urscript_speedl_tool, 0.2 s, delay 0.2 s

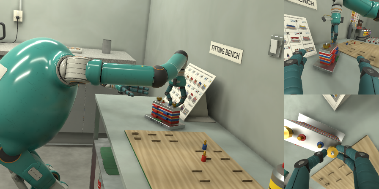R 216 453 1740, 0 100 0, 90 0 -44, 21, tips 0 -19 146, 12 19 146, -12 19 147. L 32 454 1877, 84 9 -53, -54 0 -84, 126, tips 0 75 145, 12 -74 147, -12 -74 147. Base. Camera 583, 3 24 97, 99 -11 0

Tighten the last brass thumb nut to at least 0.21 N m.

speedl(in_tool([0.000, 0.000, 0.000, 0.00, 0.00, 0.00]), a=5) # right
rq_move(192) # right
set_thumb([0.000, -0.021, 0.001]) # right
set_index([0.000, 0.019, 0.000]) # right
set_middle([0.000, 0.019, 0.001]) # right
speedl(in_tool([0.000, 0.000, 0.000, 0.00, 0.00, 0.00]), a=5) # left
rq_move(0) # left
set_thumb([0.000, 0.000, 0.000]) # left
set_index([0.000, 0.000, 0.000]) # left
set_middle([0.000, 0.000, 0.000]) # left
set_base([0.000, 0.000, 0.00])
